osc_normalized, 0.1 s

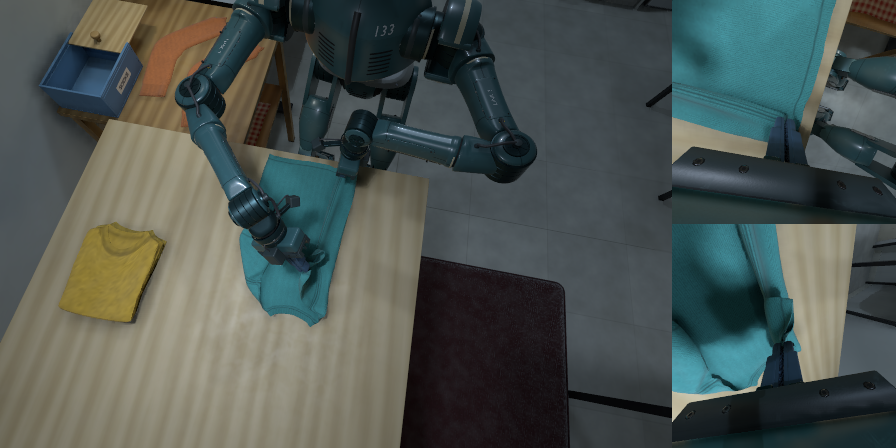R 616 24 90, 20 53 -83, -8 85 52, 3. L 330 45 42, 1 -13 -99, -100 -9 0, 2. Base. Camera 774 118 884, -33 -6 -94, -28 96 4

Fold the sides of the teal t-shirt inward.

[-0.006, 0.057, 0.039, -0.046, -0.005, 0.001, 1.00, -0.003, 0.013, 0.011, 0.000, 0.000, 0.000, 1.00, 0.000, 0.000, 0.000]
